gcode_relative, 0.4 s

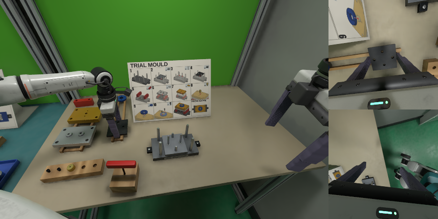R 461 -170 221, 0 0 -100, -99 -16 0, 128. L 474 407 28, 0 0 -100, -85 -53 0, 96. Base. Camera 149 32 505, 71 29 -64, 38 -93 0

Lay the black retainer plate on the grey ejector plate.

T2 G91 G1 X0.5 Y-6.3 Z38.6 A0.0 B0.0 C0.0 S85.6
